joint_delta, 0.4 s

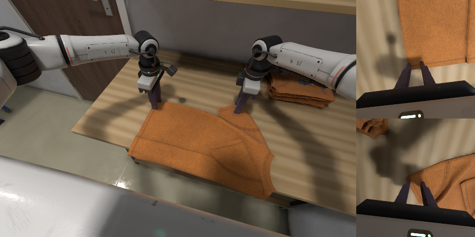R joints 86 10 -106 47 -81 75 -51, 604 -125 795, 0 -1 -100, -100 5 0, 35. L joints 82 35 -97 78 -94 78 -49, 539 216 795, 0 0 -100, -100 5 0, 32. Torso joints 331. Base. Head 14 54. Camera 140 18 1290, 56 14 -81, 25 -97 0

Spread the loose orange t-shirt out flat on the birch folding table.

R495497499494499496498493 L496495500489503500493494 E499500
